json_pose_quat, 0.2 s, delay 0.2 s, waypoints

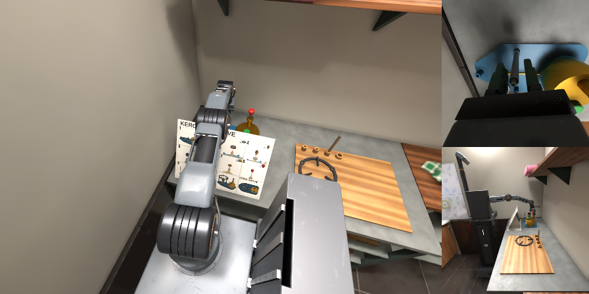R 141 -678 134, 3 -23 -97, -99 -13 0, 32. Base. Head -75 52. Camera -41 94 836, 16 -59 -79, -97 -26 0
{"arm": {"position": [0.141, -0.678, 0.134], "rotation": [0.079, 0.747, -0.654, 0.089], "gripper": 0.032}, "base": [0.000, 0.000, 0.000], "head": [-1.308, 0.909]}

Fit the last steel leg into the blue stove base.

{"arm": {"position": [0.140, -0.677, 0.146], "rotation": [0.075, 0.747, -0.655, 0.085]}, "base": [-0.001, 0.000, 0.000], "head": [-1.290, 0.911]}
